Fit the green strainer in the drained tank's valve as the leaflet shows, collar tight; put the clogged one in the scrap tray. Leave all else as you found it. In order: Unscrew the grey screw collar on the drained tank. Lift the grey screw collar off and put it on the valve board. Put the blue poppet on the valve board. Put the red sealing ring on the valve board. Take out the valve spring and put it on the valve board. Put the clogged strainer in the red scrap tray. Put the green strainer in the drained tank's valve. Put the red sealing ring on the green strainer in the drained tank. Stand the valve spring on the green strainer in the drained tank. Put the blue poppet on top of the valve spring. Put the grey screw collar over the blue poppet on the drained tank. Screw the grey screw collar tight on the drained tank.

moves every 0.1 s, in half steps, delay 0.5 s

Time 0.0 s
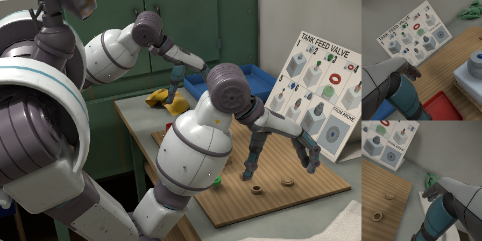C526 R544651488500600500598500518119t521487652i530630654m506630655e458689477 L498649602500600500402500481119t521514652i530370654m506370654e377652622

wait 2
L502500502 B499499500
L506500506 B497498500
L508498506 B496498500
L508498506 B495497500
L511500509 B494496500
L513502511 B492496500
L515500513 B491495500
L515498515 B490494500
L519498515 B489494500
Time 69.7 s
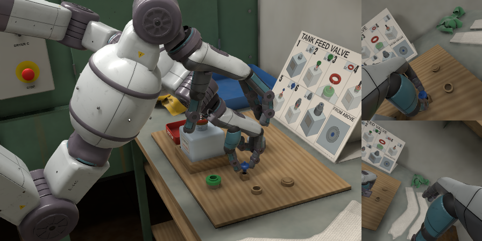C526 R513605461500600499598500517119t521487652i530630654m506630655e421639448 L531671530500600499406500467009t521463653i524424654m508445579e418586593

L500506500
L500504500
hold
hold
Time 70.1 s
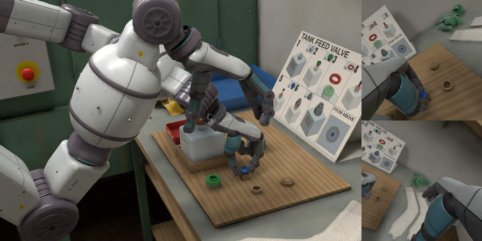C526 R513605461500600499598500517119t521487652i530630654m506630655e421639448 L531674531500600500406500467009t521463653i524424654m508445579e418588593

L500500500t501495499i501504499
Lt500501500i500501500
Li500499500
Lt500501500
L500498500t500501500i500499500
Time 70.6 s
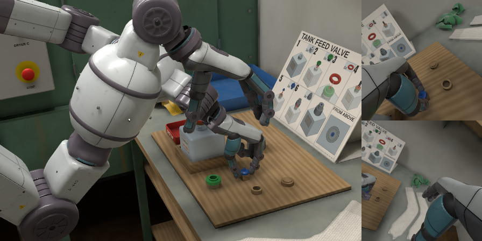C526 R513605461500600499598500517119t521487652i530630654m506630655e421639448 L531675530500600500406500467009t521463653i524423655m508445579e418588592

L500496500t500501500i500499500
L500484500t500505500i499495500m500500501
L500468500t500501500i499498500m500500502e502482508
L500448500t500504500i499495500m500503505e503472514
L498434502t500506500i499493500m500501509e499468516
L494422506t500509500i499490500m500499506e493464518
L489410515t500511500i499489500m500500504e485458523
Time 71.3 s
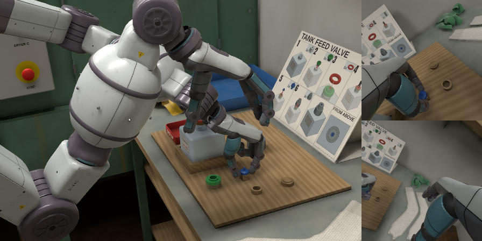C526 R513605461500600499598500517119t521487652i530630654m506630655e421639448 L531675530500600500406500467012t521466653i524421655m508445579e418588592

L479410523i499492500m500500503e474454529
L468418534m500500505e462454534
L459430548i500498500e446454539
L449446561
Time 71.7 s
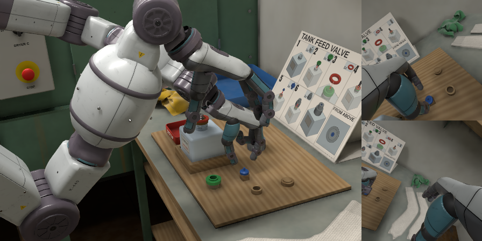C526 R513605461500600499598500517119t521487652i530630654m506630655e421640448 L531663531501600500406501467021t521472653i522413655m509447586e418583595

L443462565
L441480565m500500501
L447492559
L457498552
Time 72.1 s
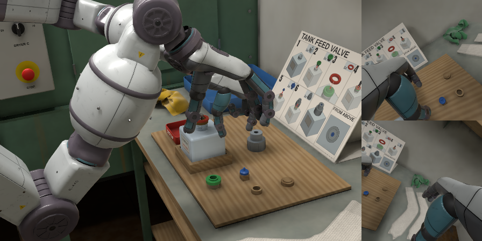C526 R513605461500600499598500517119t521487652i530630654m506630655e421639448 L525644537501600500406501467035t521481653i521404655m509446591e412574601

L462504544
L468508536
L477510525
L485510517
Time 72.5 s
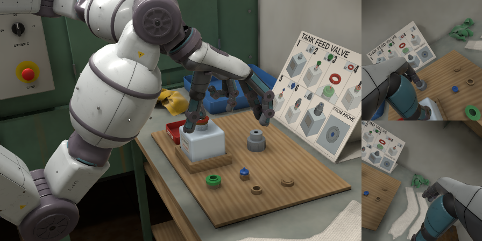C526 R513605461500600499598500518119t521487652i530630654m506630655e421639448 L513637551501600500406501467036t521481653i522403655m508446593e396566609

L492508508
hold
hold
hold
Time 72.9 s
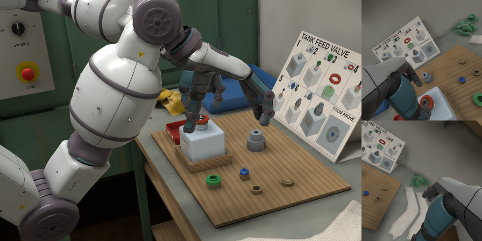C526 R513605461500600499598500517119t521487652i530630654m506630655e421639448 L506638559501600500406500467036t521481653i522403655m508446593e385561613

L502508500
L502518500
L502526500e510502497
L502526500
L502522500
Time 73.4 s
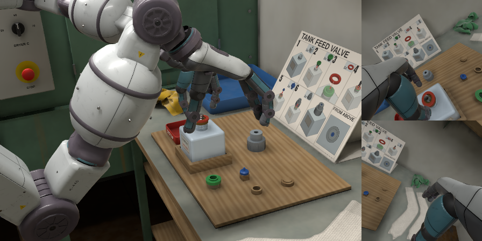C526 R513605461500600499598500517119t521487652i530630654m506630655e421639448 L504639561500600500406500467036t521481653i522403655m508446593e382561613

L500520498
L500514500
L500510500
hold
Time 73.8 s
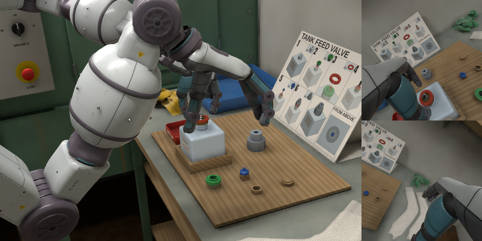C526 R513605461500600499598500517119t521487652i530630654m506630655e421639448 L505643561500600500406500467036t521481653i522403655m508446593e383561613

hold
L500500500t500498500i500502500
Lt500495500i500505500
Li500505500
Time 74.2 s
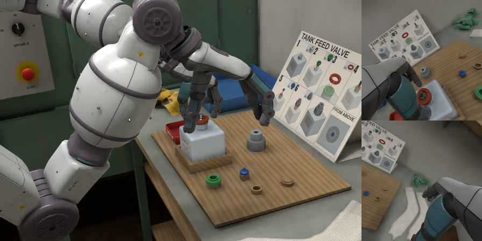C526 R513605461500600499598500517119t521487652i530630654m506630655e421639448 L505647561500600500406500467036t521481653i522403655m508446593e384563613

Lt500496500i500506500
Lt500496500i500506500
Li501506500
Lt500496500i501506500
Lt500496500i501506500
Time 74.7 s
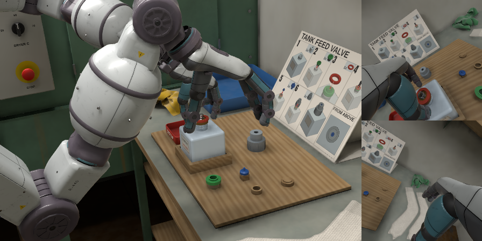C526 R513605461500600499598500517119t521487652i530630654m506630655e421639448 L505647561500600500406500467033t521479653i522405655m509446593e384563613

Lt500501500i500501500
Lt500497500i500504499m500500499
Lt501494499i501506498m500501496
hold
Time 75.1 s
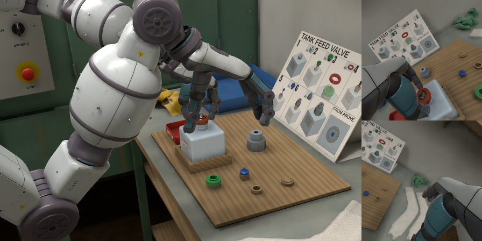C526 R513605461500600499598500517119t521487652i530630654m506630655e421639448 L505647561500600500406500467025t521474653i522412655m509446593e384563613

Lt501493499i501506499m500500496
Lm500500496
Lm500500496
L500496500m500500496
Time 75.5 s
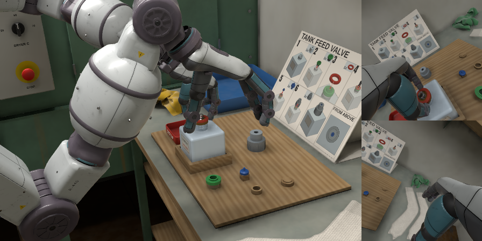C526 R513605461500600499598500517119t521487652i530630654m506630655e421639448 L505647561500600500406500467023t521474653i523415655m509446592e384563613

L500480500
L502462500m500499497
L508444494
L517438485502500502500
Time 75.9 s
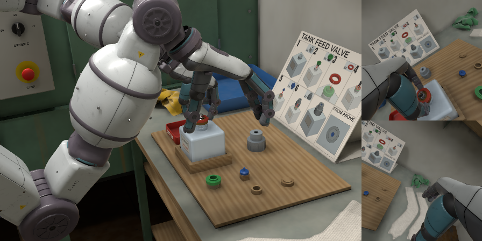C526 R513605461500600499598500517119t521487652i530630654m506630655e421639448 L505647561500600500406500467022t521473653i523416655m509446587e384563613

L546452465504500502500m500499498
L575474446504502502500e591520477
L589494435506500504500e612528466
L593500433506500502500e614530458
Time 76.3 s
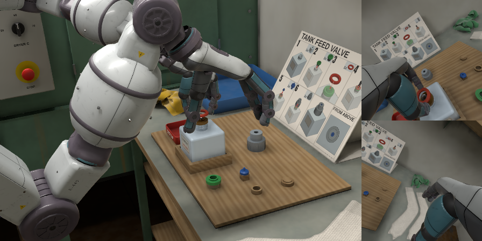C526 R513605461500600499598500517119t521487652i530630654m506630655e421639448 L505642561501600500406500467022t521473653i523416655m509446583e383562613

L590506431506500502500
L587512433508500502500
L585524435508500502500
L585536437508500502500e595528435
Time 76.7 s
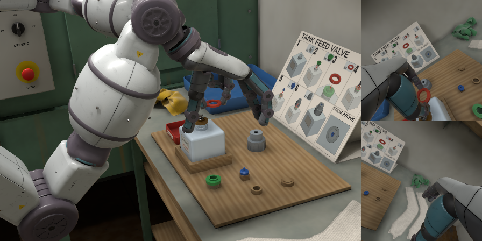C526 R513605461500600499598500517119t521487652i530630654m506630655e421640448 L516633552500600502405500467022t521473653i523416655m509445581e394563611

L579552440508500500500e585530433
L571564446508500500500e572534432
L558580455506500500500e559540437
L546586465506500500500e545540443
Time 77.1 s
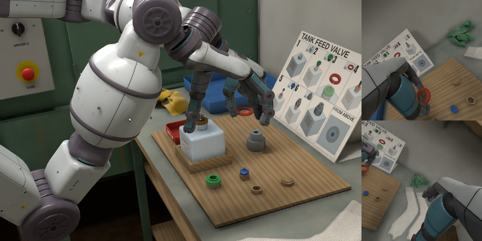C526 R513605461500600499598500517119t521487652i530630654m506630655e421640449 L535635538497600506406499467022t521473653i523416655m509445580e418570600

L531590476e530542454
L519582485504500498500e516538463
L510570493504500498500e509532473
L504560496
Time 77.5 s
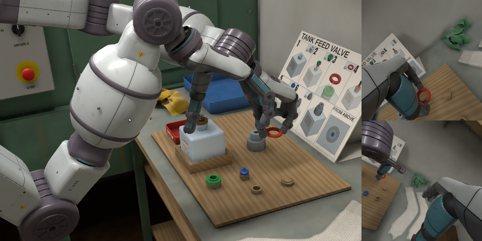C526 R514605461500600499598500517119t521487652i530630654m506630655e421640448 L552646526495599511406499467022t521473653i523416655m509445580e437576585

L500548500502500500500
L500534500
L500520500
hold
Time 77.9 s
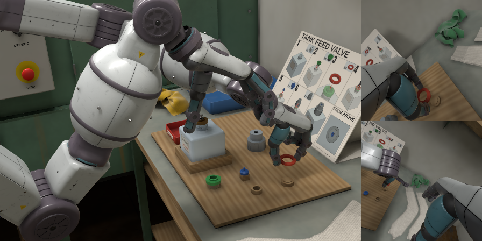C526 R514605461500600499598500517119t521487652i530630654m506630655e421640448 L558664521494599514406500467022t521473653i523416655m509445580e445584574

hold
hold
L500504500
L500506500502500502500
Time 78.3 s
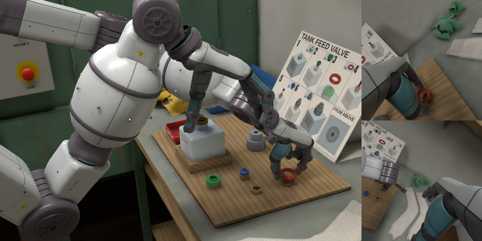C526 R513605461500600499598500517119t521487652i530630654m506630655e421640449 L558673521494599516406500467022t521473653i523416655m509445580e446589571

L500508500
L500510502500500500500
L498510504
L496508506496500498500
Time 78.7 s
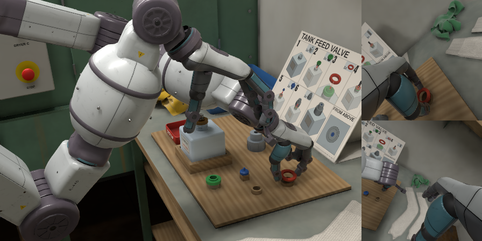C526 R513605461500600499598500517119t521487652i530630654m506630655e421640449 L558673521494599516406500467022t521473653i523416655m509445580e445590571

L498504506486500495500
L496504506480500493500
L498504506480500493500e475500523
L500502504484500495500
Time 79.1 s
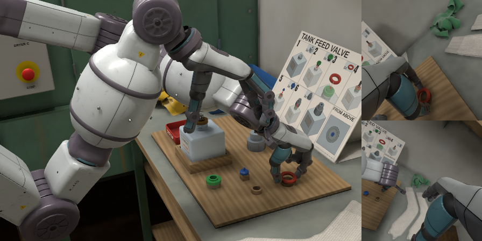C526 R513605461500600499598500517119t521487652i530630654m506630655e421640449 L558675521494598516406499467022t521473653i523416655m509445580e446590570

L500500500490500497500
hold
L500500500
hold
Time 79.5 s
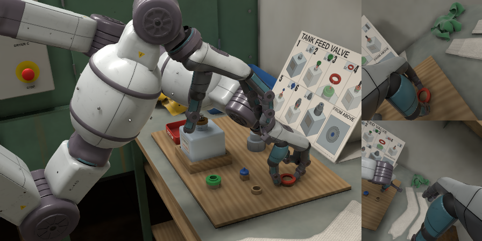C526 R513605461500600499598500517119t521487652i530630654m506630655e421640449 L558677522497600506406499467022t522473653i523416655m509445580e442592573

Lt501495499i500504499
Lt500498500i500501500
Lt500501500i500499500
hold
Lt500501500
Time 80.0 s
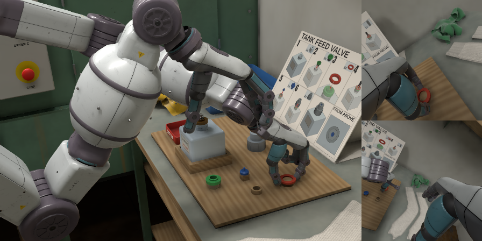C526 R513605461500600499598500517119t521487652i530630654m506630655e421639448 L558677522499600500406499467022t522473653i523416655m509445580e439591575

L500498500t500501500i500499500
L500496500t500503500i500497500
L500484500t500506500i499492500m500501504
L500468500t500508500i499490500m500501507
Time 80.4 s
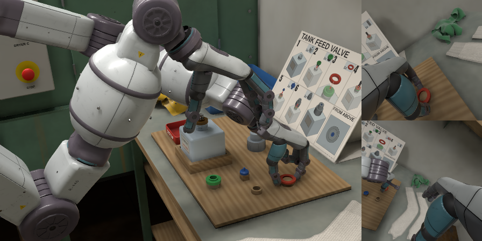C526 R513605461500600499598500517119t521487652i530630654m506630655e421639448 L558677522499600500406499467024t522474653i523415655m509445580e439591575

L498448502t500505500m500500507
L494434504t500494500i500504500m500500509
L486418509t500489500i501510500m500500506e492460530
L477412517t500487500i501511500e484454539
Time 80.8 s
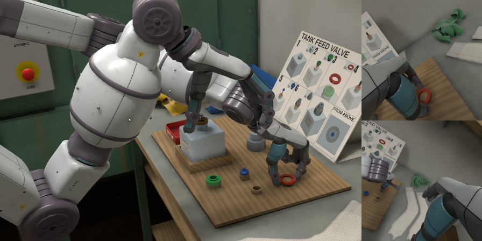C526 R513605461500600499598500517119t521487652i530630654m506630655e421639448 L558676522499600500406499467027t522476653i523412655m509445581e439591575

L463414528t500496499i500503499e470456546
L452422535t500501500i500501500e457460550
L440432543t500499500i500502500e445460555
L433446550t499500500i500501500e435464556
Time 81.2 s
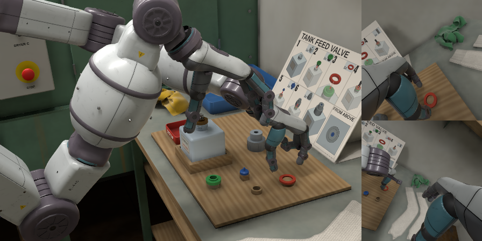C526 R513605461500600499598500517119t521487652i530630654m506630655e421639448 L557664522500600500406500467031t522478653i522408655m509446591e438588578

L425462556t500494499i500505499m500500498e427468556
L421472558t500497500i500501500m500500501e419470554
L419482558i500501500m499500500e415472551
L419486558t500496499i500504499m500500497e412470545
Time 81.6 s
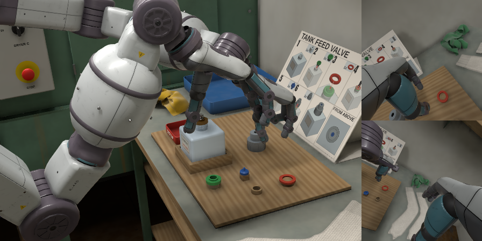C526 R513605461500600499598500517119t521487652i530630654m506630655e421640448 L549646528500600500406500467021t521472653i523414655m509446593e432578588

L421494556498500500500t500501500i499500500m500500501e412472541
L427496554t500501500i500498500m500500501e416472535
L433502550m500500502e425476526
L442500543e433474522
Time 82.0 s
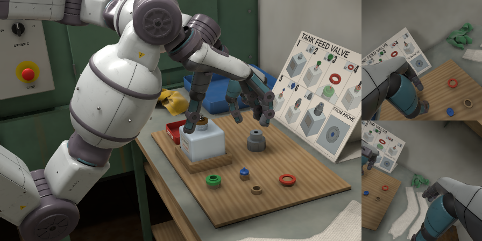C526 R513605461500600499598500517119t521487652i530630654m506630655e421640448 L532638540500600500406500467016t521467653i523417654m509446592e417571600

L452504535
L461502528
L471500524
L477502517
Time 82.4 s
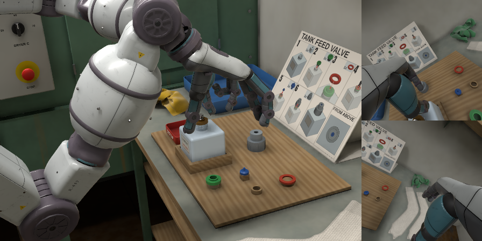C526 R513605461500600499598500517119t521487652i530630654m506630655e421640448 L516637552501600500406501467016t521467653i523417654m508446593e398566609

L488502509
hold
hold
hold
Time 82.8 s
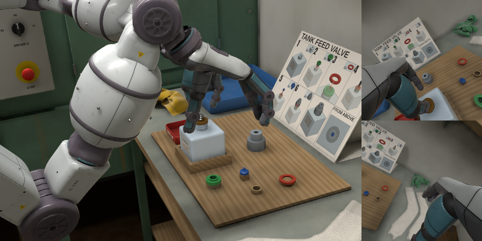C526 R513605461500600499598500517119t521487652i530630654m506630655e421640449 L506637560501600500406501467016t521468653i523416654m509446593e385561613

L500508500
L500518498
L500524498
L502524500
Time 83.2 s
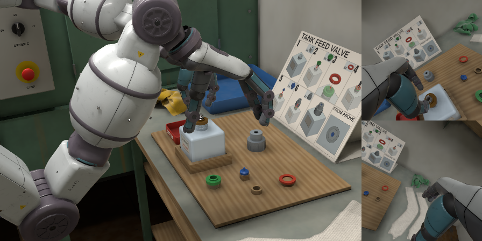C526 R513605461500600499598500517119t521487652i530630654m506630655e421640448 L504637561501600500406500467016t521468653i523416654m509446593e382559614

L500522500
L500520500
L500516500
L500512500
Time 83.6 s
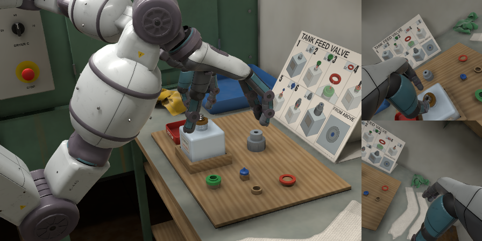C526 R513605461500600499598500517119t521487652i530630654m506630655e421640448 L504640561500600500405500467016t521468653i523416654m509446593e382560613

hold
hold
Lt500499500
Lt500495500i500502500
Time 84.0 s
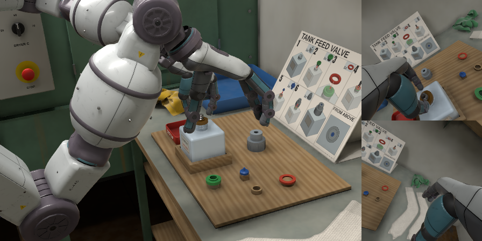C526 R513605461500600499598500517119t521487652i530630654m506630655e421640448 L504644561500600500406500467016t521468653i523416654m509446593e383562613

hold
Li500502500
Lt500497500i500503500
Lt500497500
Lt500497500i500503500
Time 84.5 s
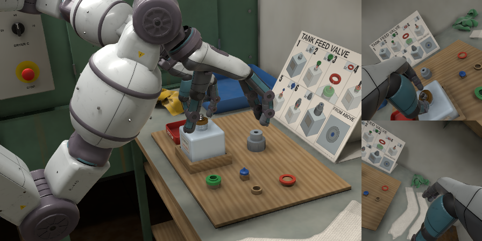C526 R513605461500600499598500517119t521487652i530630654m506630655e421640448 L504645561500600500406500467016t521467653i523416654m509446593e383563613

Lt500497500i500503500
Lt499497500
Lt499497500i500503500
Lt500497500i500503500
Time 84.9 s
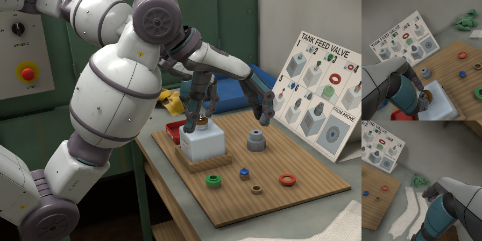C526 R513605461500600499598500517119t521487652i530630654m506630655e421640448 L504645561500600500406500467009t522462653i523419654m509446593e383563613

Lt500502500
Lt500499500i500501500
Lt501494499i501503499m500500498
Lt501490497i501506498m500501496
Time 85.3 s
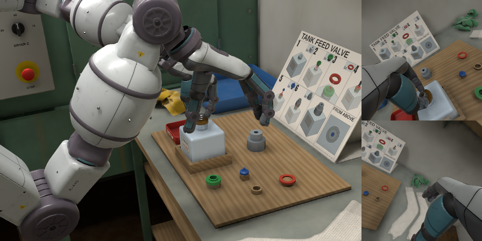C526 R513605461500600499598500517119t521487652i530630654m506630655e421640448 L504645561500600500406500467004t521459653i523422654m509446593e383563613

Li501507498
Lt501491498i501508498m500500496
Lt501492498m500500496
Lm500500496
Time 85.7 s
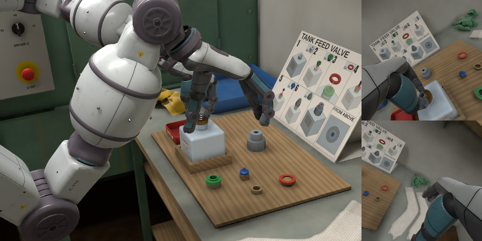C526 R513605461500600499598500517119t521487652i530630654m506630655e421640448 L504645561500600500406500467004t521459653i524424655m509446593e383563613

Lm500500496
hold
L500498500m500500496
L500484500
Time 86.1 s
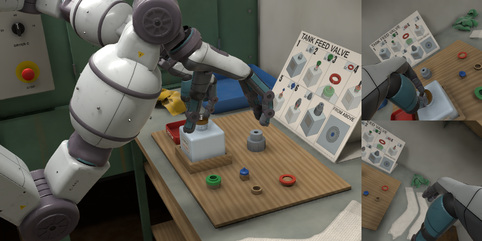C526 R513605461500600499598500517119t521487652i530630654m506630655e421640448 L504645561500600500406500467001t521456653i524424654m509446588e383563613

L500466500m500499497
L500446500
L504436494502500500500
L522446467502500502500e538494494
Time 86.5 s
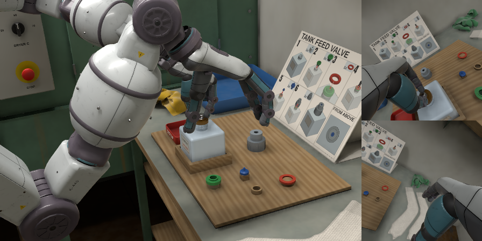C526 R513605461500600499598500517119t521487652i530630654m506630655e421640448 L504645561500600500406500467001t521456653i524424654m509446583e383563613

L545466438504500504500m500499499e575512484
L558484421506500504500e597528475
L559498415506500504500e602534466
L557506413506500502500e604534460
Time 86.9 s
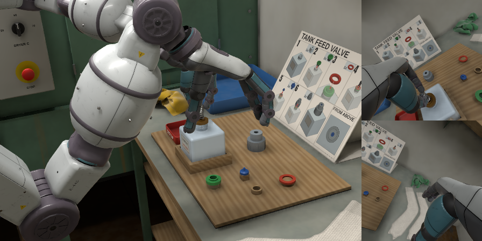C526 R513605461500600499598500517119t521487652i530630654m506630655e421640448 L504636561501600500406501467001t521456653i524424655m509445580e382561613

L557508415508500502500e602532454
L554520417508500502500e599536447
L554530419508502502500e593534443
L550548423508502502500e583538441
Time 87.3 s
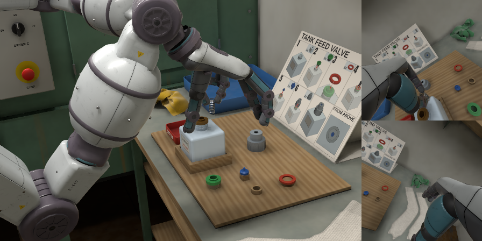C526 R513606461500600499598500517119t521487652i530630654m506630655e421639448 L513630548499600503406500467002t521456653i524424655m509444579e395562610

L546558431506500502500e573540440
L537568444506500502500e557540445
L528574458506500500500e542540454
L518574471504500500500e526538465
